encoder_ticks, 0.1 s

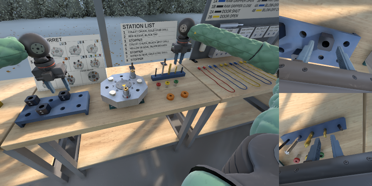R joints 83 77 -72 105 -89 101 -139, 683 -568 112, 0 0 -100, -22 -98 0, 26. L joints 98 44 -91 114 97 -91 60, 698 134 102, 0 0 -100, -16 -99 0, 58. Torso joints 491. Base. Camera 138 -38 458, 69 -31 -66, -41 -91 0
2989,2928,1229,3247,1036,3191,463,26,3165,2550,1007,3340,3150,1012,2734,58,491,0,0,2048

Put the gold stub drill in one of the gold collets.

2986,2928,1228,3247,1035,3188,463,26,3165,2549,1007,3340,3150,1012,2735,58,491,0,0,2048
